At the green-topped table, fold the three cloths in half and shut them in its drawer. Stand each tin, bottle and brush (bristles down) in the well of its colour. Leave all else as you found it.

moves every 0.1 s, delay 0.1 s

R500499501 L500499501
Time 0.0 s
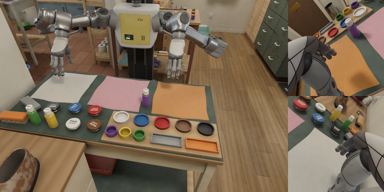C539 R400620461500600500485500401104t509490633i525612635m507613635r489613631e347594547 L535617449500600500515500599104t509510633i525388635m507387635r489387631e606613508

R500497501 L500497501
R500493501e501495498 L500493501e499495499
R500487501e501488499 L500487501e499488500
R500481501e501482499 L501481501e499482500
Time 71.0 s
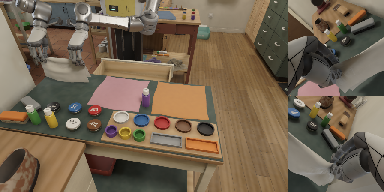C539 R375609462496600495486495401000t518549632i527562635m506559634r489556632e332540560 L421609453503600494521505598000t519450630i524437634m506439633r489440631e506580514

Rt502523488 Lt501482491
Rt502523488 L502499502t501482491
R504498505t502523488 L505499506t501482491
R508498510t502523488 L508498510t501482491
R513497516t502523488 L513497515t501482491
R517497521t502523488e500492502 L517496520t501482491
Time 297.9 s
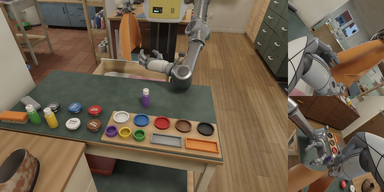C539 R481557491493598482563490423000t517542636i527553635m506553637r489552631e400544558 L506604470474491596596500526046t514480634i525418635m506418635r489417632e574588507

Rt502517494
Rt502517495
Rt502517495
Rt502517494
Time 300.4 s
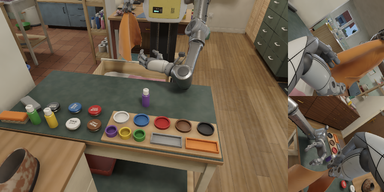C539 R481557491493598482563490423000t517542636i527553635m506553637r489552631e400544558 L506604470474491596596500526046t514480634i525418635m506418635r489417632e574588507

Rt502517494
Rt502517494
Rt502517495
Rt502517495
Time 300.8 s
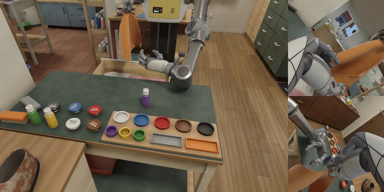C539 R481557491493598482563490423000t517542636i527553635m506553637r489552631e400544558 L506604470474491596596500526046t514480634i525418635m506418635r489417632e574588507

Rt502517494
Rt502517494
Rt502517494
Rt502517495
Rt502517495
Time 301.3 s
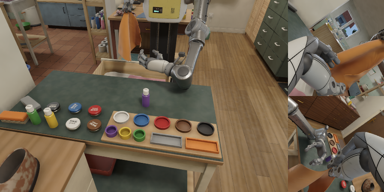C539 R481557491493598482563490423000t517542636i527553635m506553637r489552631e400544558 L506604470474491596596500526046t514480634i525418635m506418635r489417632e574588507

Rt502517494
Rt502517494
Rt502517494
Rt502517494
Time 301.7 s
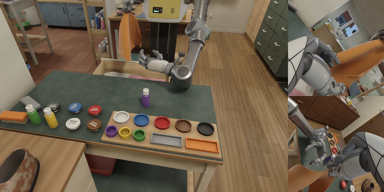C539 R481557491493598482563490423000t517542636i527553635m506553637r489552631e400544558 L506604470474491596596500526046t514480634i525418635m506418635r489417632e574588507

Rt502517495
Rt502517495
Rt502517494 L502497505m500501500r500501500
Rt502517494 L500497506499501500500
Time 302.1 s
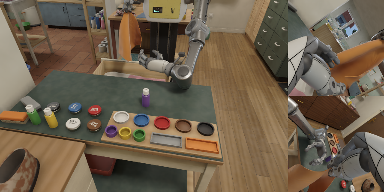C539 R481557491493598482563490423000t517542636i527553635m506553637r489552631e400544558 L506604470474491596597500526046t514480634i525418635m506418635r489417632e574588507

Rt502517494 L497498508e500495498
Rt502517495 L494498511500502501500e502491497
Rt502517495 L493498513i500501500e504492495
Rt502517494 L491498514500502500500e503492498
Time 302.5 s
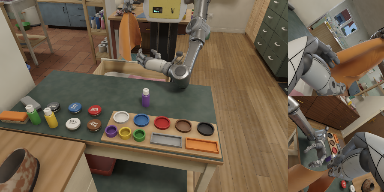C539 R481557491493598482563490423000t517542636i527553635m506553637r489552631e400544558 L504604473476491597597501524045t514480634i525418635m506419635r489418632e575586506

Rt502517494 L492498515500502500500t500499500i501500500r500501500
Rt502517494 L492498516500502500500i500501500
Rt502517494 L493498516499502500500m500501500
Rt502517495 L495499516499502500500
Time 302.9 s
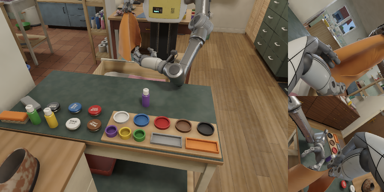C539 R481557491493598482563490423000t517542636i527553635m506553637r489552631e401544558 L500603478479491597598501521044t514479634i525419635m506419635r489419632e577581504

Rt502517495 L496499516t500499500r500501500
Rt502517494 L497498516500501500500
Rt502517494 L498498517500502500500t500498500i500501500m500501500r500501500
Rt502517494 L498498518t500495499i500502500
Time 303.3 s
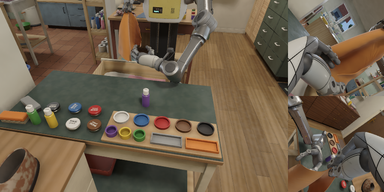C539 R481557491493598482563490423000t517542636i527553635m506553637r489552631e401544558 L497603484482491598598501518043t514479634i525420635m506420635r489420632e581576502

Rt502517495 L499498518500501500500t500499500r500501500
Rt502517495 L500498517501501500500m500501500
Rt502517494 L501498515501501500500t500501500r500501500
Rt502517494 L501499513
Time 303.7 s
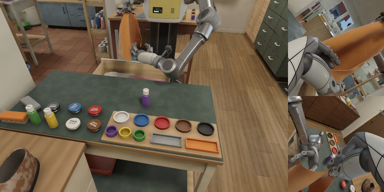C539 R481557491493598482563490423000t517542636i527553635m506553637r489552631e401544558 L497603491484490598599501516039t514477634i525422635m506421635r489421632e585572501

Rt502517494 L502499509
Rt502517494 L502499506
Rt502517495
Rt502517495
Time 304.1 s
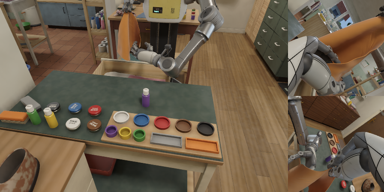C539 R481557491493598482563490423000t517542636i527553635m506553637r489552631e401544558 L497603494484490598599501516039t514477634i525422635m506421635r489421632e588571500

Rt502517494 Lt500499500i500501500m500501500r500502500
Rt502517494 Lt501496500i500505500m500504500r500505500
Rt502517494 Lm500504500
Rt502517495 Lt500499500i501500500m501500500r500504500
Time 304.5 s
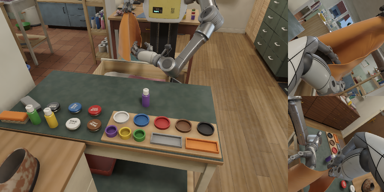C539 R481557491493598482563490423000t517542636i527553635m506553637r489552631e401544558 L497603494484490598599501516034t514475634i525425635m506424635r489424632e588571500

Rt502517495 Lt500496500i500502500m500501500r500505500
Rt502517494 Lt500500501i500501500r499500500
Rt502517494 Lt500499500m500501500r500499500
Rt502517494 Lt500494499i500504500m500502500
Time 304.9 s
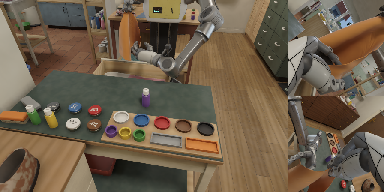C539 R481557491493598482563490423000t517542636i527553635m506553637r489552631e401544558 L497603494484490598599501516030t515472634i525427635m506425635r489428632e588571500

Rt502517494 Lt501497500i500502500m500501500r500503500
Rt502517495 Lt501496500i500504500m500504500r500504500
Rt502517495 Lm500504500r500504500
Rt502517494 Lm500504500
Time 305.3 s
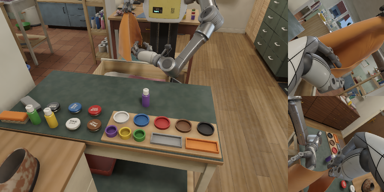C539 R481557491493598482563490423000t517542636i527553635m506553637r489552631e401544558 L497603494484490598599501516024t515469634i525430635m506427635r489429632e588571500

Rt502517494 Lt500497499i500502499m501500500r500503500
Rt502517494 Lt501493498i500504499m500501500r500500499
Rt502517495 Lt500499500i500501500m500503500r500501500
Rt502517495 Lt500499501i500503501m500505500r500503500
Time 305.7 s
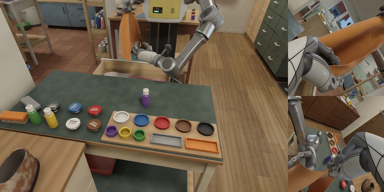C539 R481557491493598482563490423000t517542636i527553635m506553637r489552631e401544558 L497603494484490598599501516015t516463633i525434635m507430635r489432631e588571500

Rt502517494 Lt500500501m500505500
Rt502517494 Li500501500m500501500
Rt502517494 Lt501493498i499504498m500502499
Rt502517494 Lt500501500i500501500m499500500
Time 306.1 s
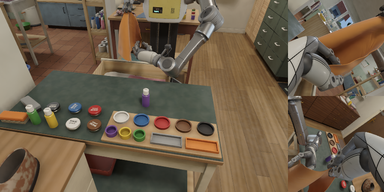C539 R481557491493598482563490423000t517542636i527553635m506553637r489552631e401544558 L497603494484490598599501516012t516463634i525436635m507435635r489435631e588571500

Rt502517495 Lt500497500i500503500m500501500r500504500
Rt502517495 Lt499503501i501498501r500501500
Rt502517494 Lt500498500i500502500m500504500r500503500
Rt502517494 Lm500501500r500504500
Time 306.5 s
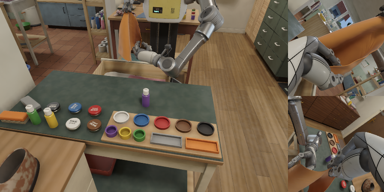C539 R481557491493598482563490423000t517542636i527553635m506553637r489552631e401544558 L497603494484490598599501516009t517462634i525437635m507436635r489437631e588571500

Rt502517494 Lt500494499i499504499m500501500
Rt502517495 Lt500499500i500501500m500502500r500501500
Rt502517495 Li500501500m500501500r500501500
Rt502517494 Lt500497499i500503499m500502499r500503500
Rt502517494 Lt501491497i499506498m500502499
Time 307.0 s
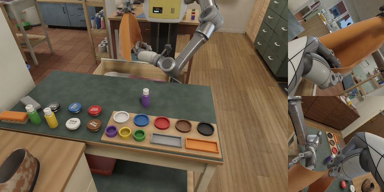C539 R481557491493598482563490423000t517542636i527553635m506553637r489552631e401544558 L497603494484490598599501516004t517459634i525440635m506439635r489441631e588571500

Rt502517494 Lt501491497
Rt502517494 Lt500493498m500502500
Rt502517495 Lt500493498
Rt502517495 Lt500493498r500501500
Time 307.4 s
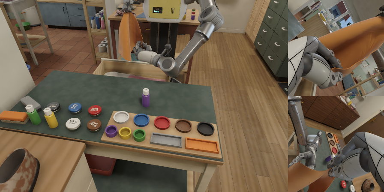C539 R481557491493598482563490423000t517542636i527553635m506553637r489552631e401544558 L497603494484490598599501516000t518456633i524442635m506441634r489444631e588571500

Rt502517494 Lt500493498i499505499m500501500
Rt502517494 Lt500493498
Rt502517494 Lt500492497i499506498r500501500
Rt502517495 Lt500492498m500501500
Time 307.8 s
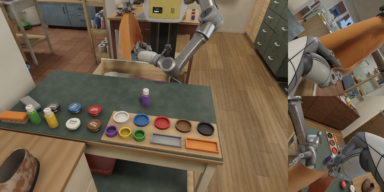C539 R481557491493598482563490423000t517542636i527553635m506553637r489552631e401544558 L497603494484490598599501516000t518456633i524442635m506442634r489445631e588571500

Rt502517495 Lt500492497i499506498r500501500
Rt502517494 Lt500492497
Rt502517494 Lt500492497i499507498m500501499r500501500
Rt502517494 Lt500491497
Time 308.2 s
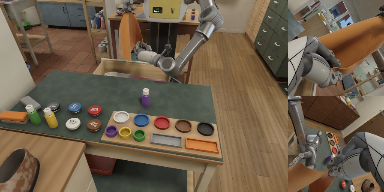C539 R481557491493598482563490423000t517542636i527553635m506553637r489552631e401544558 L497603494484490598599501516000t518456633i524442635m506443634r489446631e588571500

Rt502517494 L502498501t501491497
Rt502517495 L503498501t501491497m500501500
Rt502517495 Lt500491497
Rt502517494 Lt500491497
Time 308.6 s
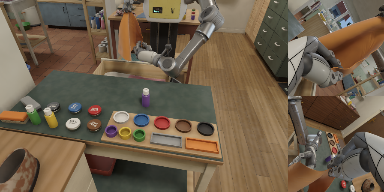C539 R481557491493598482563490423000t517542636i527553635m506553637r489552631e401544558 L497603494484490598599500516000t518456633i525442636m506443634r489446631e588571500

Rt502517494 Lt501491497
Rt502517494 Lt501491497
Rt502517495 Lt501491497
Rt502517495 Lt501491497
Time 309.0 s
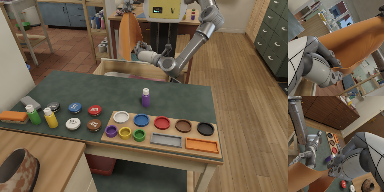C539 R481557491493598482563490423000t517542636i527553635m506553637r489552631e401544558 L497603494484490598599500516000t518456633i525442636m506443634r489446631e588571500

Rt502517494 Lt501491497i499507497
Rt502517494 Lt501491497r500501500
Rt502517494 Lt501491497
Rt502517494 Lt500491497
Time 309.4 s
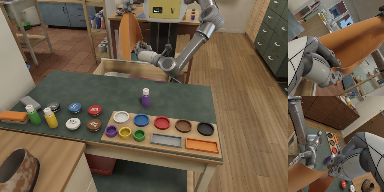C539 R481557491493598482563490423000t517542636i527553635m506553637r489552631e401544558 L497603494484490598599501516000t518455633i525441635m506443634r489447631e588571500

Rt502517495 Lt500492497
Rt502517495 Lt500492497
Rt502517494 Lt500492497
Rt502517494 Lt500492497
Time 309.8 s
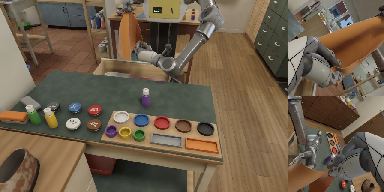C539 R481557491493598482563490423000t517542636i527553635m506553637r489552631e401544558 L497603494484490598599501516000t518455633i525441635m506443634r489447631e588571500

Rt502517494 Lt500492497
Rt502517494 Lt500492497
Rt502517495 Lt500492497
Rt502517495 Lt500492497
Rt502517494 Lt500491497
Rt502517494 Lt500491497
Rt502517494 Lt500492497
Rt502517494 Lt500492497
Rt502517495 Lt500492497
Rt502517495 Lt500492497
Rt502517494 Lt500492497
Rt502517494 Lt500492497
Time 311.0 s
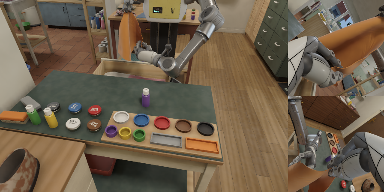C539 R481557491493598482563490423000t517542636i527553635m506553637r489552631e401544558 L497603494484490598599501516000t518455633i525441635m506443634r489447631e588571500

Rt502517494 Lt500492497
Rt502517494 Lt500491497
Rt502517495 Lt500491497
Rt502517495 Lt500492497
Rt502517494i496492497 Lt500492497
Rt502517494 Lt500492497
Rt502517494 Lt500492497
Rt502517495 Lt500492497
Rt502517494 Lt500492497
Rt502517494 Lt500491498
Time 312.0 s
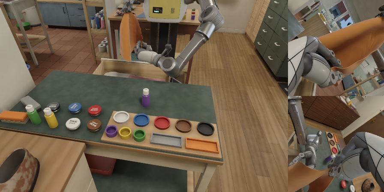C539 R481557491493598482563490423000t517542636i526554636m506553637r489552631e401544558 L497603494484490598599500516000t518455633i525441635m506443634r489447631e588571500

Rt502517494 Lt500491498
Rt502517494 Lt500492497
Rt502517494 Lt500492496i498508497m500502499
Rt502517494 Lt500492497i498509497
